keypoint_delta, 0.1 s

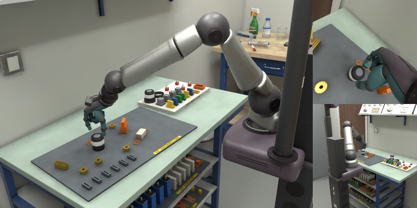R -248 564 1026, 0 100 0, -81 0 59, 38, tips 15 10 124, 15 83 125, 6 43 74, -10 40 66, -22 39 60. Base. Camera 654, -2 41 91, 100 4 0

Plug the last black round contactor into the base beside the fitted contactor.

R500510500496500503504500497t500500500i500500500m500500500r500500500l500500499
